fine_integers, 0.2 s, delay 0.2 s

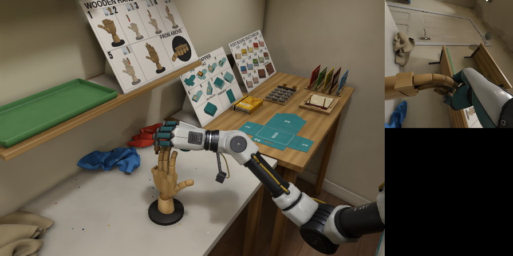R 664 -225 244, 93 3 -36, 19 81 56, 11, tips 15 35 124, 21 61 126, 4 61 125, -12 57 122, -27 58 110. Base. Camera 112 369 761, 51 -70 -50, -81 -59 0
66441,-22533,24353,5888,18712,4494,1110,1510,3500,12422,2069,6088,12550,386,6132,12499,-1204,5702,12192,-2724,5766,10955,0,0,0

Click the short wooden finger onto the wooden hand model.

66473,-21843,23474,4183,18814,4004,0,1610,4400,12122,2029,5345,12327,394,5989,12440,-1279,5518,12098,-2716,5762,10956,-11,-2,-2
